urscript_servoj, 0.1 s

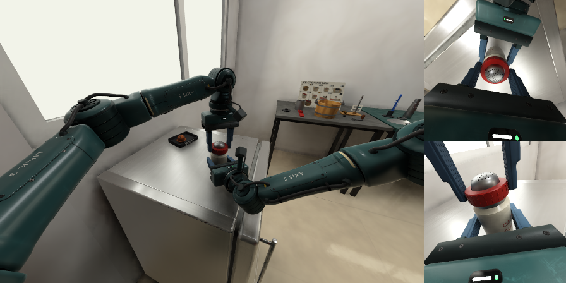R joints 105 12 -124 109 -4 -61 -56, 545 77 903, 86 49 -14, 50 -87 0, 60. L joints 104 16 -85 67 -81 103 -96, 535 71 964, 0 0 -100, -51 86 0, 59. Torso joints 252. Base. Camera 119 17 1208, 87 17 -47, 19 -98 0
servoj([1.8363, 0.2038, -2.1689, 1.8962, -0.0721, -1.0720, -0.9725]) # right
rq_move(117) # right
servoj([1.8142, 0.2745, -1.4876, 1.1774, -1.4087, 1.7948, -1.6741]) # left
rq_move(119) # left
set_torso([0.252])
set_base([0.000, 0.000, 0.0000])

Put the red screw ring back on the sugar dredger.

rq_move(140) # right
rq_move(84) # left
set_base([0.000, 0.000, 0.0001])
